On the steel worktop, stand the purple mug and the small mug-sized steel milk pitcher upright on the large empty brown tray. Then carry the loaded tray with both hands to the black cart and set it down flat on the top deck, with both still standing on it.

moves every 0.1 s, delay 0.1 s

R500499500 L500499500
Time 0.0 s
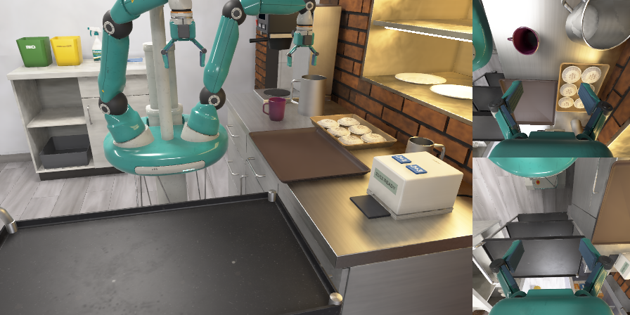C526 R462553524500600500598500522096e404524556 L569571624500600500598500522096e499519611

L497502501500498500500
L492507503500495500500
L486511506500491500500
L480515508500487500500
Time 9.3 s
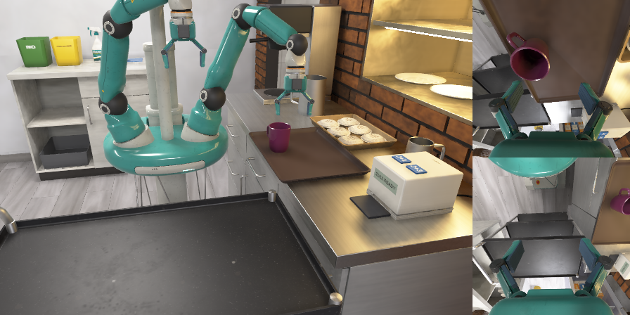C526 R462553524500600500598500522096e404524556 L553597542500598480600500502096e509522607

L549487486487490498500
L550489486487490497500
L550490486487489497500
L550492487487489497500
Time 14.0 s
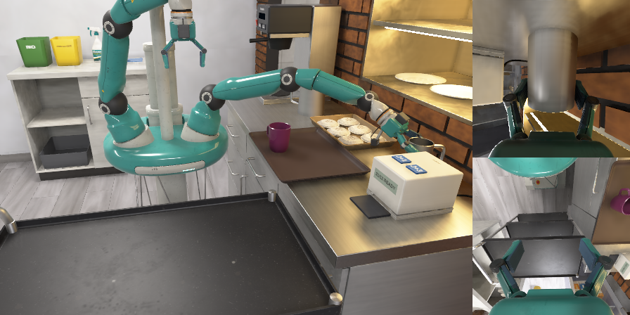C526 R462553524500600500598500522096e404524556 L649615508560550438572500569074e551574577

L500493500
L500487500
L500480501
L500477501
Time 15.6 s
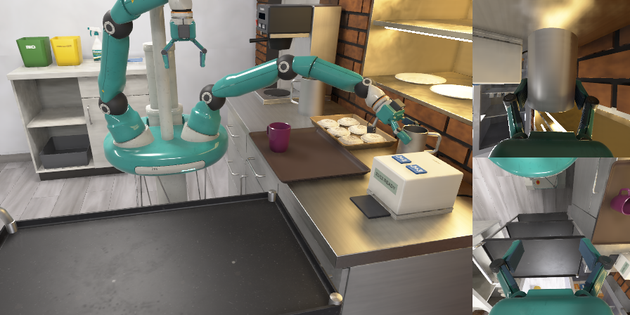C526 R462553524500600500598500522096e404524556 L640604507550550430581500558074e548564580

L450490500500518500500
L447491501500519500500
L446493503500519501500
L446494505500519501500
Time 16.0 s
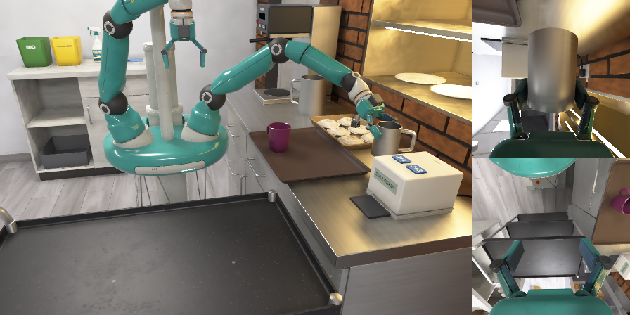C526 R462553524500600500598500522096e404524556 L618600507530550419594499535074e541550587

L446496507500519500500
L445499508500518500500
L446502510500518501500
L447505513501518501500
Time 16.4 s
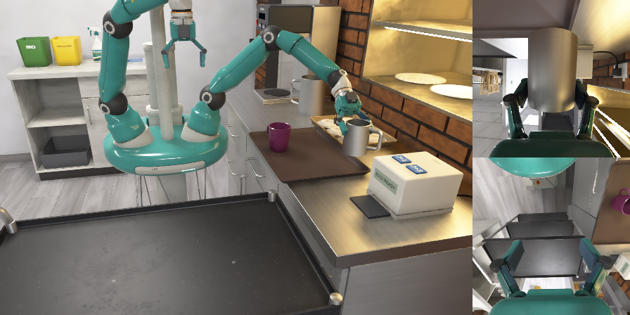C526 R462553524500600500598500522096e404524556 L594600510508549413600499509074e534540593

L449509515501517500500
L453513516500516500500
L462516515500515501500
L473518513501513501500
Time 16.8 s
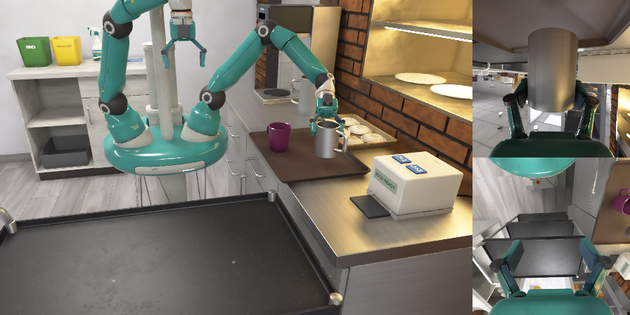C526 R461553524500600500598500522096e404524556 L573604516488549414599499485074e530535598

L484517508501510501500
L492515504500507500500
L497512502500504500500
L500509501500502500522
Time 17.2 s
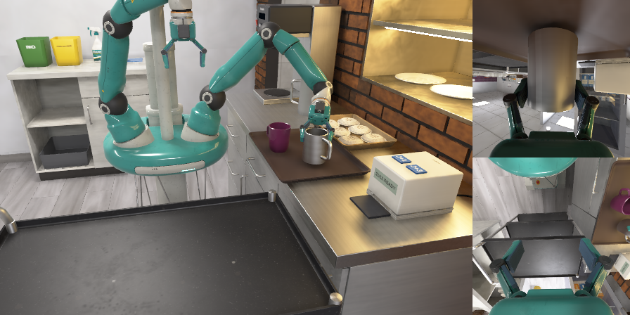C526 R462553524500600500598500522096e404524556 L567612519476550417596500472074e532537597

L500504500
hold
L499499501
hold
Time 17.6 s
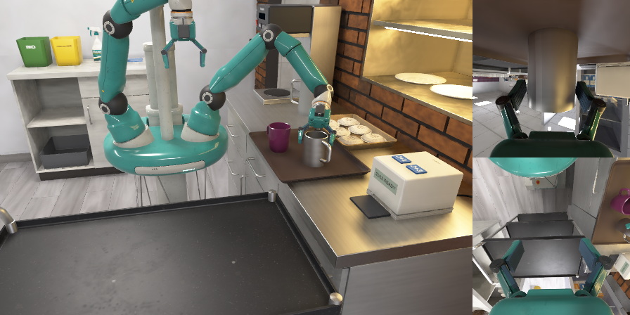C526 R462553524500600500598500522096e404524556 L567614519475550417596500471092e534539596

hold
hold
hold
R500500500501503501500 L501492504
R499503498502506501500 L503483509501500500500
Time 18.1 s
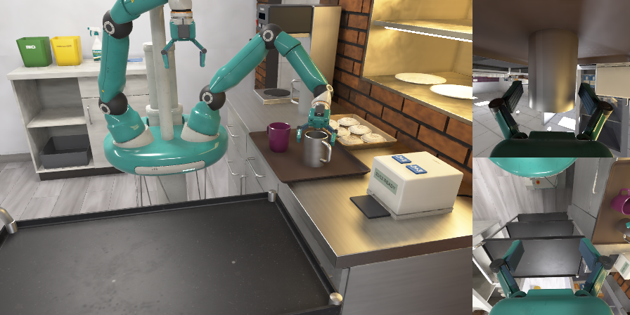C526 R462553524500600500598500521096e404524556 L567614519475550417596500471096e534539597

R494508495504510500500 L504474515503501499500
R488512492506513500500 L504469519506503497500
R483516490507515499500 L502469522509506495500
R482518489507516498500 L500472523511508493500
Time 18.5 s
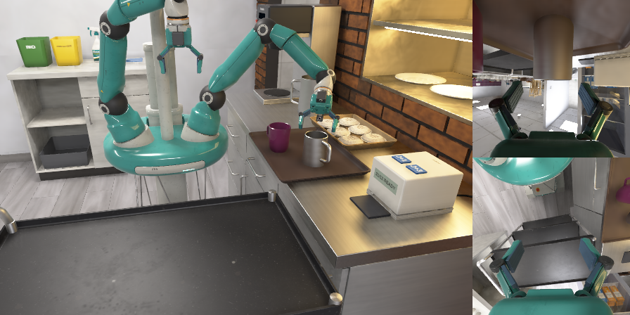C526 R458558521500600508600500505096e402525554 L568602527474556421595499468096e529534600

R482519488506516498500 L497476524512509492500
R482519488506516498500 L496479524513509491500
R484518488507517498500 L495481524512508490500
R487517486506517497500 L494482524511508490500
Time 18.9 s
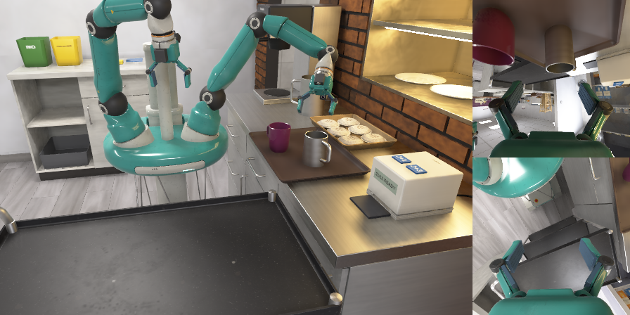C526 R450567516506598517598498479096e393524551 L567592537474573436590494456096e522529603

R489516486506516497500 L494484524511508490500
R492515486506516497500 L494486524512508490500
R496514486506516498500 L493486524512508490500
R499512486506516498500 L493487524511507489500
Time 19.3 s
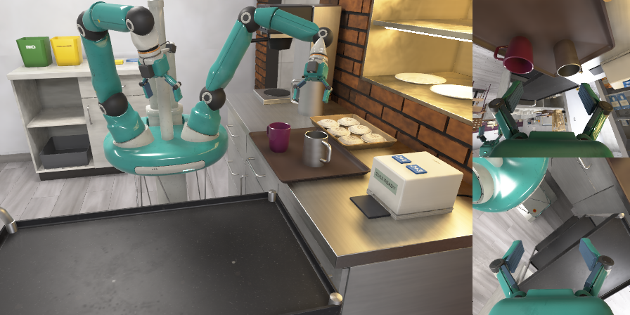C526 R446575509516596524589497455096e387525547 L564586548480586453582489444096e514525607

R503511486506516497500 L493489524510507489500
R506509486507516497460 L493490524510507489460
R510507485507516497460 L493490523511507488460
R513506485507516497460 L493491522511507488460
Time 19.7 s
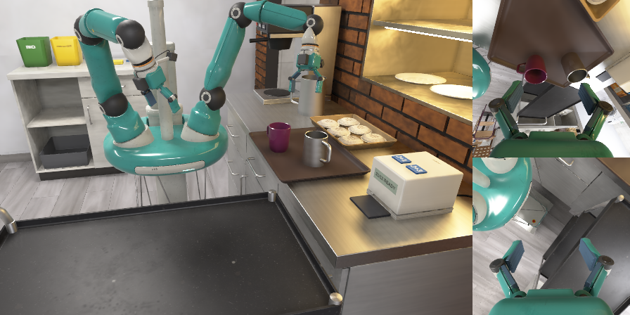C526 R448580503526592529575500434094e387527542 L561581558491595469573485434094e505521612

R517505486507515497460 L493492522510507488460
R521503486507515497460 L493493523510507488460
R524501487507516498460 L493494522510507488462
R527500487507516497500 L493495520509507488500
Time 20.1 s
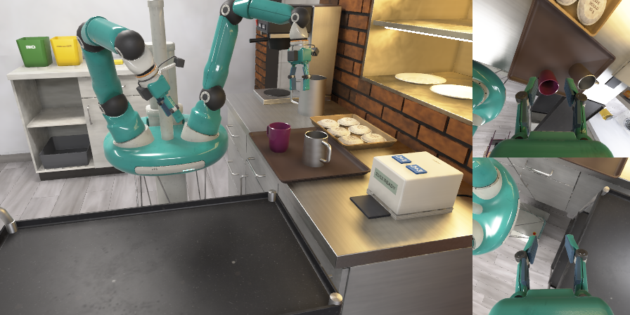C526 R456582497536588532558506419044e390532536 L558579568507598484563483424042e496519618

R530499488507515496500 L494495520509507488500
R533498488508515496500 L494496520509506487500
R536496488508516497500 L494497518509506487500
R538495489508516496500 L494498517509507487500
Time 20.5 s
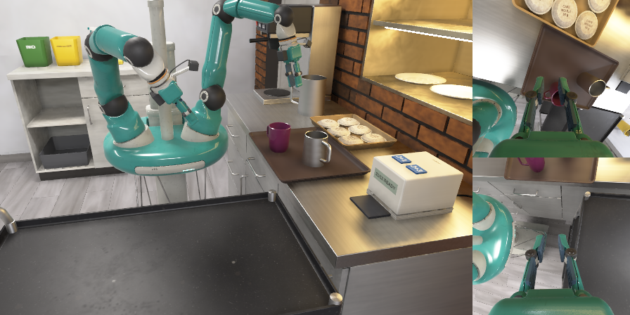C526 R470582491548582532537514408026e398538530 L555577577526597496551483416026e489519627

R540495490508515495500 L495499517508507487500
R541495490508515495500 L496500516508506487500
R543495491508515495500 L497501514507506487500
R544495493508515495500 L498502512507507486500
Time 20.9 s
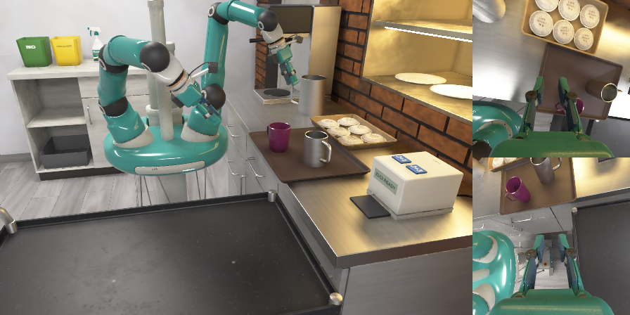C526 R488580486560575530517525405026e408547525 L553577584545589504539485409026e484522637

R542497494507515495500 L499502511506507487500
R538498495506515494500 L500503509505506488500
R531501498505514494500 L501504506504505489500
R523504499503512495500 L502504504503504490500
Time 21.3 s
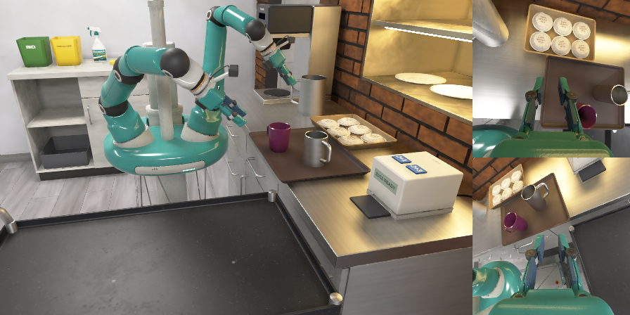C526 R506580484571567523498535406026e418555524 L553579588562578506527486405026e481526645

R514504501501508497500 L502505502502503493500
R507504502500504498500 L503504501501502496500
L502502500500501499500
R500501500 L500500500
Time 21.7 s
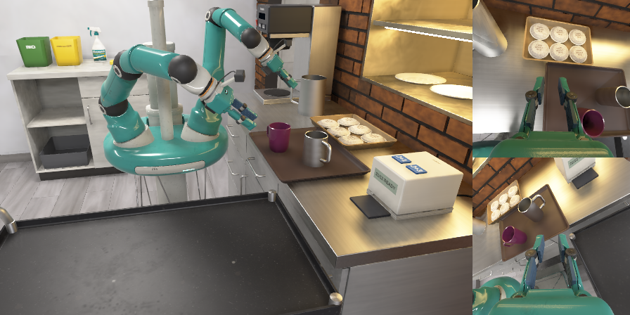C526 R511582485575563517490537408026e418552526 L554581588569572505521487403026e480527647

hold
hold
R500498500500501500500
hold
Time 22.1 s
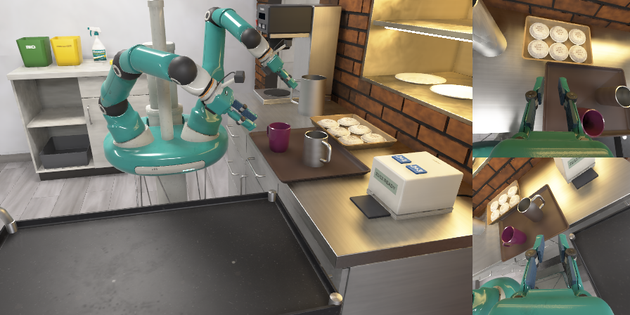C526 R511583485576563517490537408026e418552526 L554582588569572505521486403026e479527647

hold
L501499501
hold
hold
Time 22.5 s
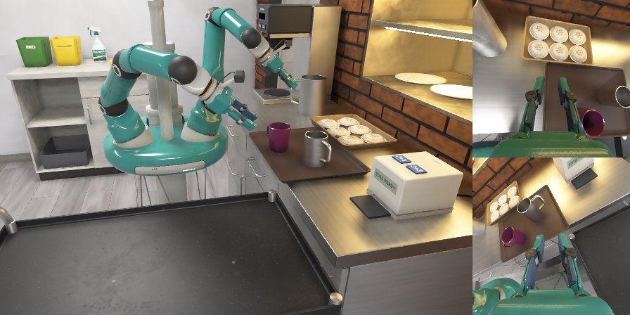C526 R511582484576563516489537408026e418551527 L555582589569572505521486403026e479527647

hold
R500500501 L500500500
R500505501e500507500 L500505500e500507500
R500512500e500515500 L500512501e500515501
R500519500e500521499 L500518501e500520501
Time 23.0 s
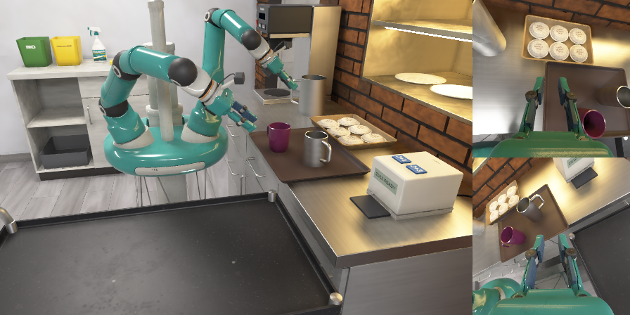C526 R511585485576563516489537408026e417552527 L555584589569572505521486403026e479528647

R500523500e499521499 L500523500e500520499
R499525500e499521499 L500526500e499520498
R499523500e499521500 L500524501e499520499
R500520500e500521500 L499520501e500521500
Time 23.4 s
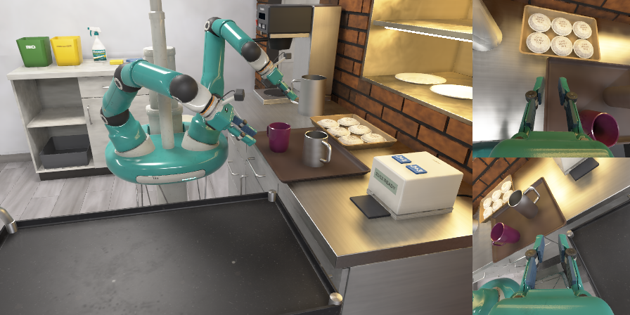C526 R511596484576563517489537408026e417562526 L555595589569572505521486403026e479536646

R500519501e500520500 L499518500e501521501
R500519501e500521500 L500518500e501521500
R500519500e500521500 L500520500e500521500
R500520500e500521500 L500520501e500521500
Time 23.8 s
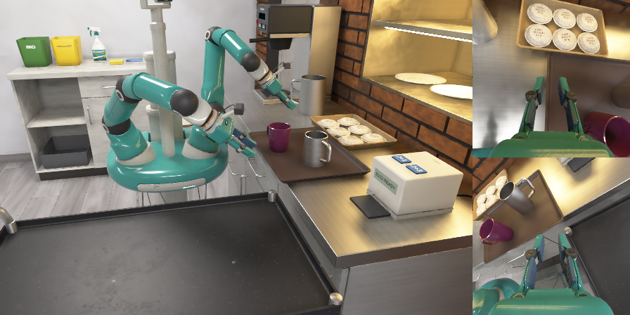C526 R511605484576563516489537408026e417571526 L555604589569572505521486403026e479546646

R500520501e500521500 L500520501e500521500
R500519501e500521500 L500519500e500521500
R500517500e501521500 L500518500e501521501
R500513500e502522500 L500513500e502522503
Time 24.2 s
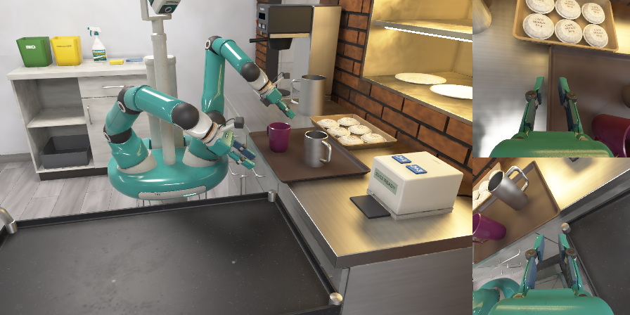C526 R511614485576563516489537408026e417580526 L555613589569572505521486403026e479555646

R500507501e501514500 L500507501e501515503
R500501501e500504500 Le500504501
hold
hold
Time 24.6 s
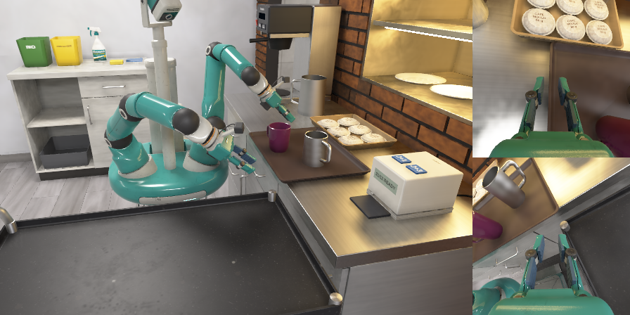C526 R511617485576563516489537408026e418586527 L555616589569572505521486403026e479562647

hold
L500499500
L501502500
L505509499
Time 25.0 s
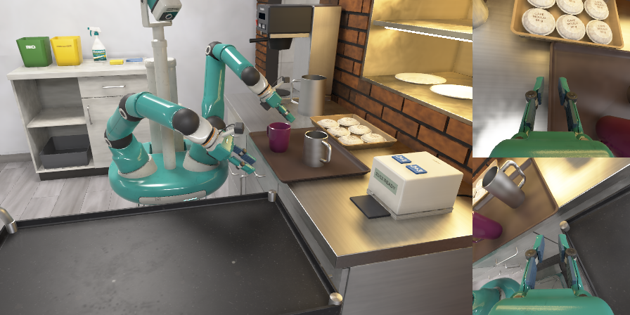C526 R511617485576563516489537408026e418586527 L555616589569572505521486403026e479561647

L508515499
L510517500
L509515500
L507512500
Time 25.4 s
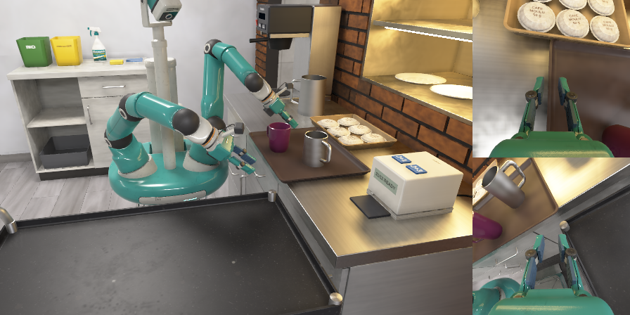C526 R511617485576563516489537408026e418586527 L559623588569572505521487403026e478558641

L505507500500500500500
L502502500
hold
hold
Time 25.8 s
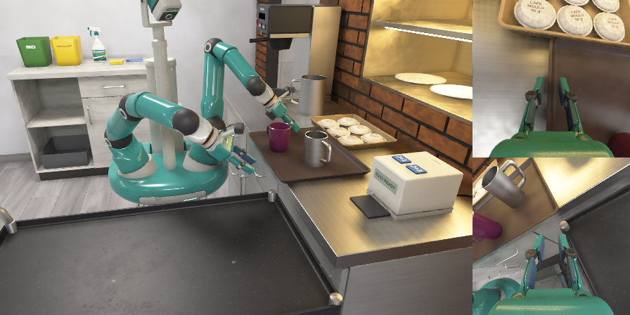C526 R511617485576563516489537408026e418586527 L560626588569572505521487403026e478556637

L500499501500500500474
hold
hold
hold
hold
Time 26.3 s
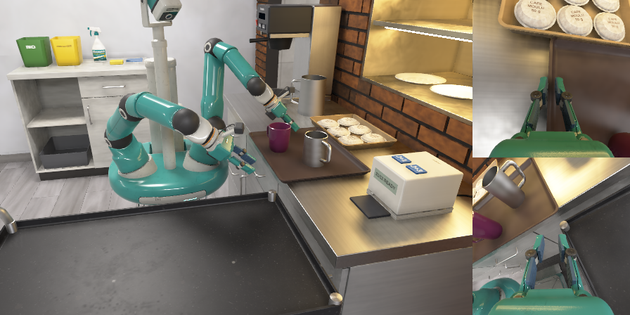C526 R511617485576563516489537408026e418586527 L560626588569572505521487403007e478556637

hold
hold
hold
hold
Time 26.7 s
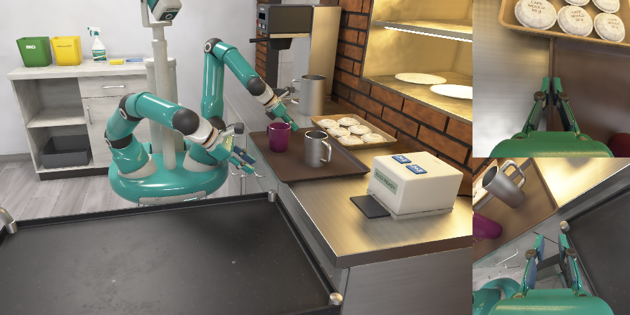C526 R511617485576563516489537408026e418586527 L560626588569572505522486403004e478556637

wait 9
L498499499501503500500
L497498498501505500500
L497498496501507500500
L498498496501508500500
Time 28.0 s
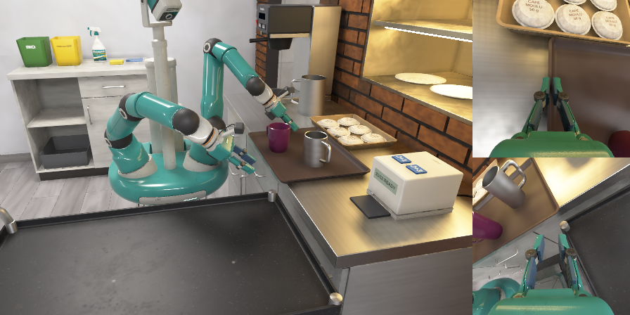C526 R511617485576563516489537408026e418586527 L560626588569572503519486403005e477557637

L499498496501508500500
L500498496501509500500
L501498495501509501500
L501498495501509501500
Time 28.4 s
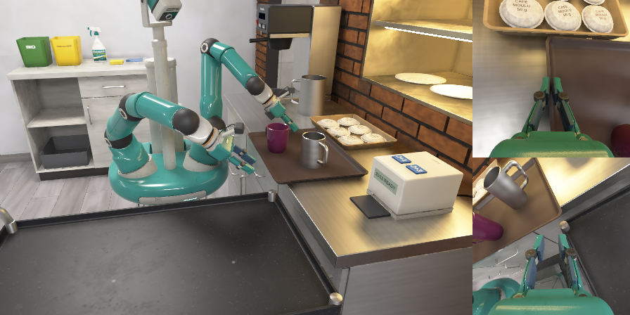C526 R511617485576563516489537408026e418586527 L560626586569572495508486401005e474557637

L502498495501509500500
L502498495501509500500
L501498495501508500500
L501498495501507500500
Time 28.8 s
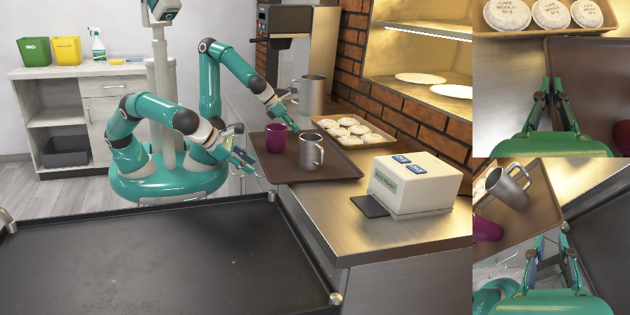C526 R511617485576563516489537408026e418586527 L561626584568572487497486401005e472556635

L501498496501506500500
L501498497501505500500
hold
hold
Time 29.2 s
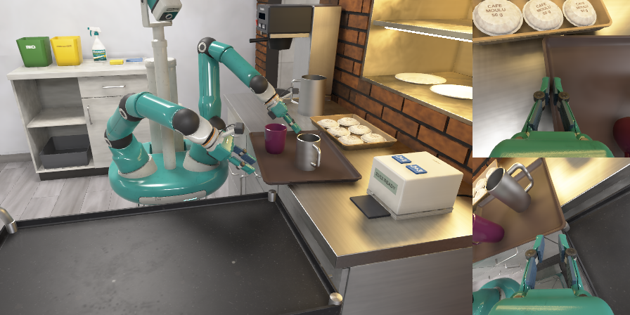C526 R511617485576563516489537408026e418586527 L562626582567572483491486401006e471555633

hold
R500499498499500500500 L499499497501504499500
R500499496498500500500 L499499494501505499500
R500498494497500499500 L500498492501506500500
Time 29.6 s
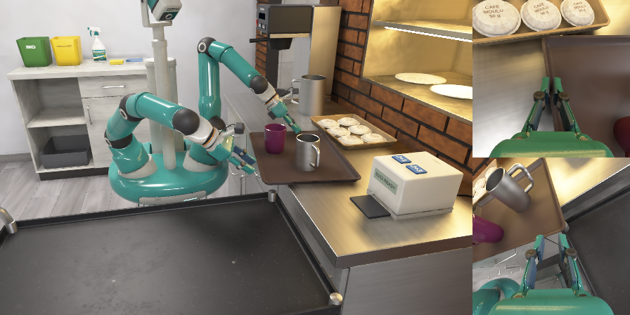C526 R511617484576564516489536407026e418586526 L562626581567572482488486402006e471555633

R500498492497500499500 L500498491501506500500
R501499491496500499500 L500498491501506500500
R501499490495501499500 L500498491500506500500
R501498491496501499500 L500499492500506500500
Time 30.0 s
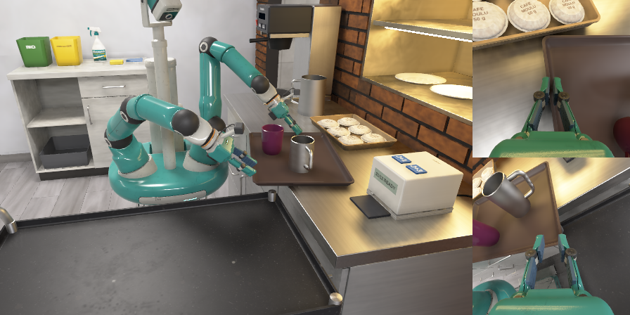C526 R512617480576563512489531406026e418588526 L562626577565572477481486403006e473555633

R500498492497500499500 L500499492501506500500
R501499493497500499500 L500499492501506499500
R501499494497500499500 L499498492501506499500
R500498496 L499498494501505500500
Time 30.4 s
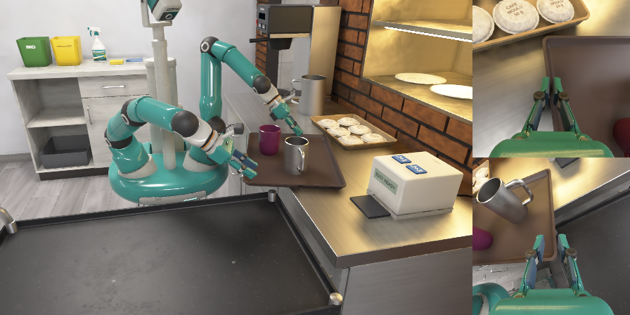C526 R512617477577563509489527404026e419590525 L563626574563572472474486404006e474554631

R500498497498501500500 L499499495501504500500
L499499497
hold
hold
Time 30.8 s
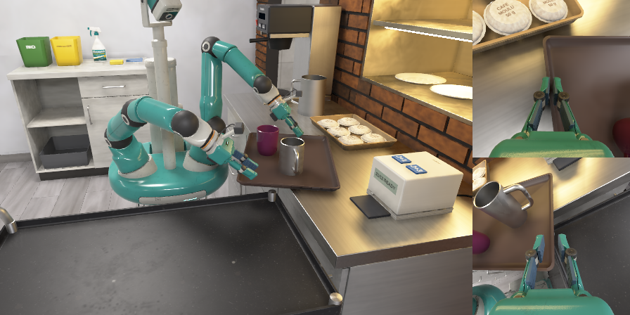C526 R512617476578563507489525404026e419590525 L563626572562573470471486405005e476554631

hold
hold
R500498500
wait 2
R501505502 L499499500501500499500
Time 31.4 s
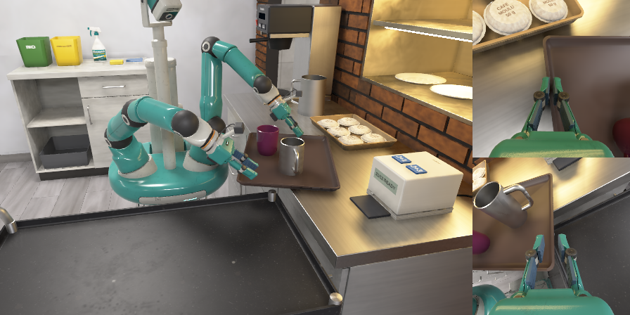C526 R512617475578563507488525404026e420590525 L563626572562573470471486405005e476554631

R504512504500500501500 L499499500501498499500
R507515505 L499500500501496500500
R508515504501501501500 L500500500500494500500
R507512503 L500500500500493500500
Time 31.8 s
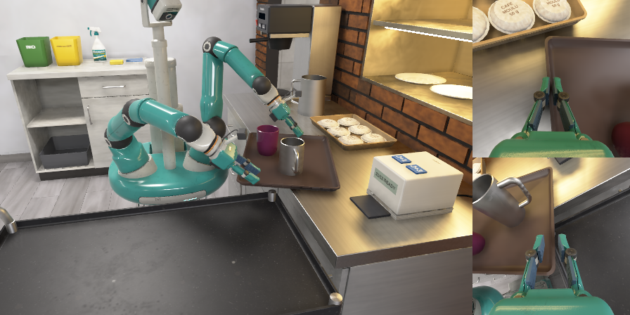C526 R515622477577564507488525404026e420590525 L562626572564572474477486404005e477555632

R506509502500500500474 L500500500501493500500
R504505501 L500500500501495499500
L500500500501497499500
hold
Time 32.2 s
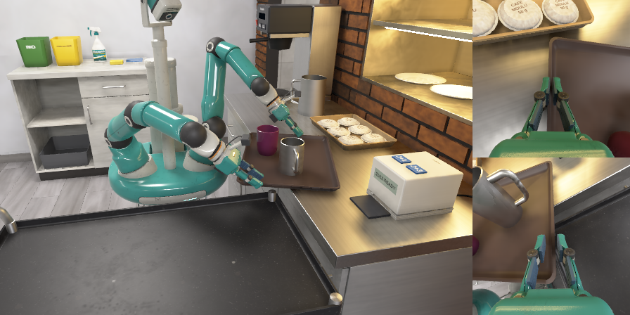C526 R517626478577564507488525404016e422592525 L562626572566572480486486402004e481555634

hold
L500500500501500500500
hold
R500498501
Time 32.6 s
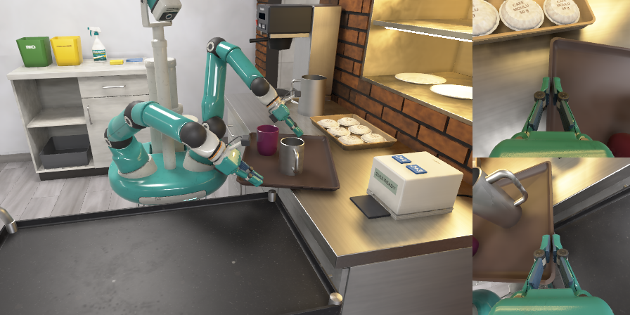C526 R517626477577564507487526404004e422592525 L562626572566572481488486402004e481555634

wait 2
L500499500
R500494501 L500496500
R500490501 L500492499
R500486502 L500487500
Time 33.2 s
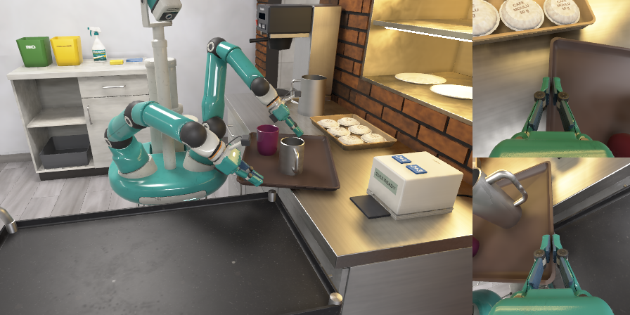C526 R517625477577564507487526404004e422592525 L563625572566573482488486402004e481555634

R500485502 L499485500
R500486502 L499487500
R500490502 L499490500
L500493500
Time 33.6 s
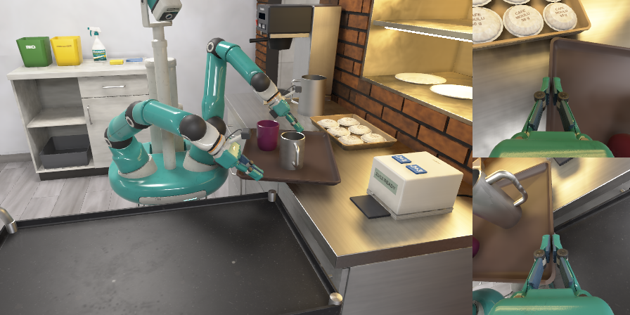C526 R517621477577564506487526404004e422592525 L562621572566573482488487402004e481556636

hold
hold
L499497500
R499496501 L499497499
R495495497499500500500 L498495493500502500500
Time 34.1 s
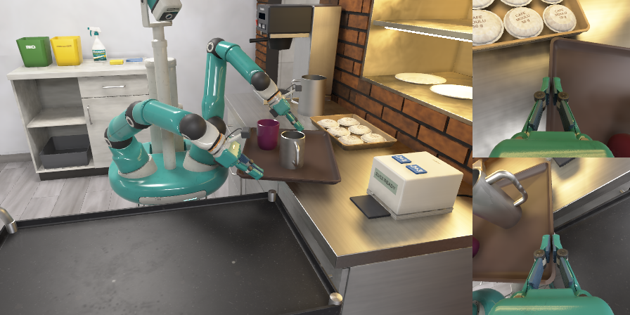C526 R517620477577564506486526404004e423592525 L563620572566573482488487402004e481556636

R488494493499502500500 L497494486500504500500
R480493487499504500500 L495493476500506499500
R473491481499505500500 L493491468500507499500
R466491477499507500500 L491491459500509500500
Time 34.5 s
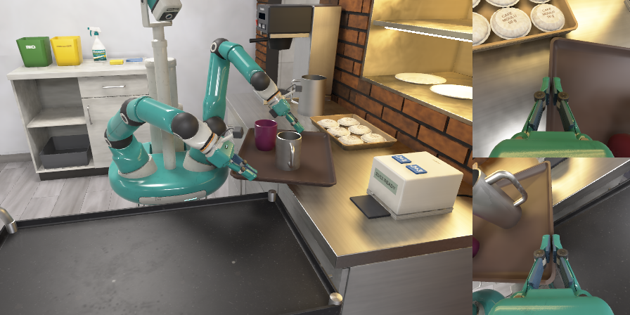C526 R510619472577564502481526405003e419589525 L561619564565572478482487402004e485556635

R460492475499509500500 L490492454500511500500
R458493475499509500500 L488493452500511500500
R458494476499509500500 L487494451500511500500
R458496477499509501500 L487496451500512499500
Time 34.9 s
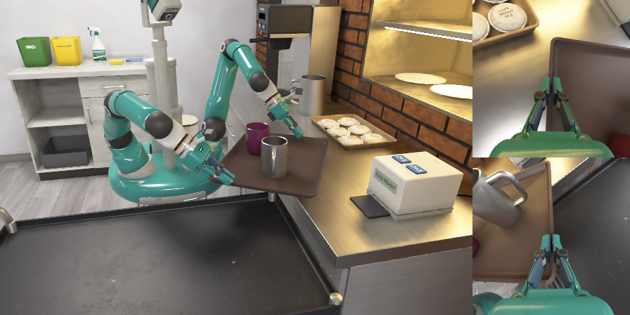C526 R493616461577564491467526409003e407583524 L557616544561573469469487406004e496556629

R459497479499509501500 L486497452500512499500
R459498481499509501500 L485497453499511500500
R459497481499509500500 L484497453499511500500
R460497482499509500500 L484497453500511499500
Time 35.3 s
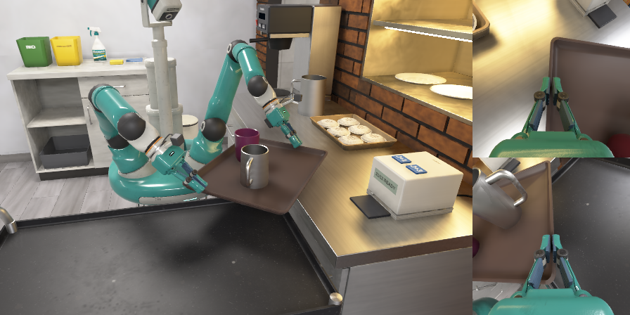C526 R475616451574564479453526415004e395578524 L552616522556573460454486412004e503555616

R461497483499509501500 L483497453500511499500
R462497485499509501500 L483497453500511500500
R462497486500509501500 L482497454499511500500
R463498486500509501500 L481497454499511499500
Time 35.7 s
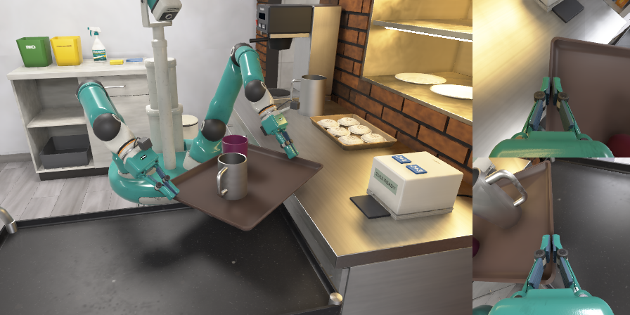C526 R458616442570564467441526424004e386575525 L545616501549573452441487420004e507556601

R464498486499509501500 L481497454499511499500
R465497487499509501500 L480497454499511499500
R465497488499508501500 L480496455499511499500
R466497489500508500500 L479496456499511499500
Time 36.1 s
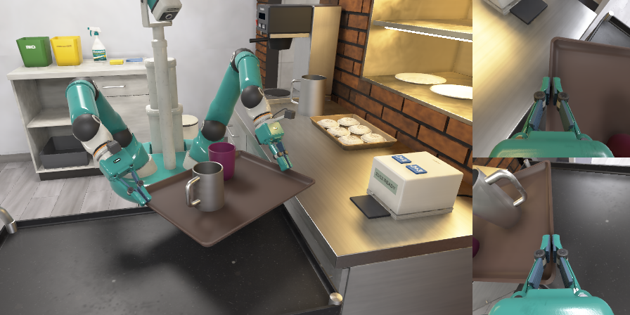C526 R442616435564564457430525433003e378573527 L537617481541573445430486430004e508559585

R467497489500508501500 L479496456500510499500
R468497489499509501500 L478496455499510499500
R469497489499509501500 L478496456499510500500
R470498489500508501500 L478497457499510500500
